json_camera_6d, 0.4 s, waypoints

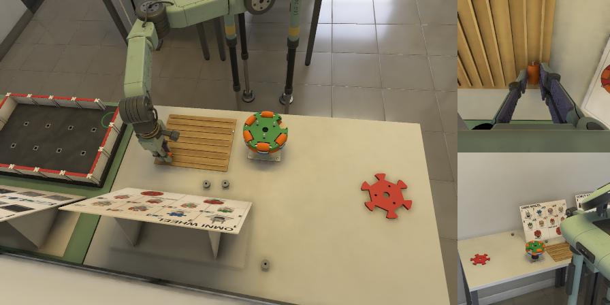R -216 3 952, 11 47 88, -16 88 -45, 22. Base. Camera 838, -12 -47 -88
{"arm": {"position": [-0.216, 0.003, 0.952], "rotation": [0.980, 0.092, -0.176, -0.163, 0.879, -0.448], "gripper": 0.022}, "base": [0.000, 0.000, 0.000]}

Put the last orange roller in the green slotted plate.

{"arm": {"position": [-0.100, -0.046, 0.884], "rotation": [0.892, 0.337, -0.300, -0.436, 0.815, -0.381], "gripper": 0.000}, "base": [0.000, 0.000, 0.000]}
